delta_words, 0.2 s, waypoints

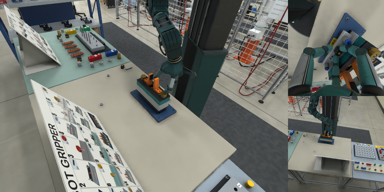R 109 480 560, -23 96 -17, -77 -28 -57, 24, tips 0 -20 151, 18 10 152, -18 10 152. Base. Camera 551, 2 68 73, 100 -4 0

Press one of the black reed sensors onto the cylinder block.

R near 1 tipaway 0 open 9t500497501i504502501m496503501 B500500500
